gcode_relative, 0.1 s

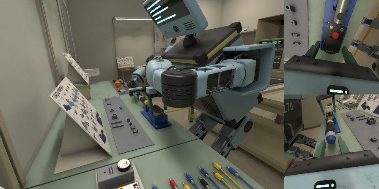R 329 -287 54, 0 97 -22, 100 0 0, 40. L 330 11 76, 0 0 -100, -100 1 0, 72. Base. Camera 631 651 368, -31 -91 -28, -94 34 -6

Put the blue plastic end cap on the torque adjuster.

T1 G91 G1 X0.1 Y-3.8 Z0.3
T2 G91 G1 X0.5 Y-0.2 Z10.5
